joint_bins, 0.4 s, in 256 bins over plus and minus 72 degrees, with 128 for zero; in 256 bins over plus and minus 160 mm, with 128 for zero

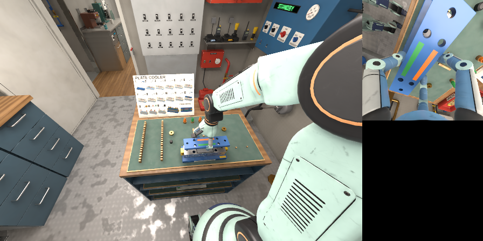R joints -8 10 125 -1 40 8, 373 50 142, 0 0 -100, 100 1 0, 66, tips 0 -46 147, 32 22 147, -32 22 147. Torso joints 321. Base. Head -5 49. Camera 46 204 680, 66 -5 -75, -8 -100 0

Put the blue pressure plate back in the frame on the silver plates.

128 129 129 128 126 128 92 128 128 128 128 128 128 128 128 128 128 128 128 128 128 128
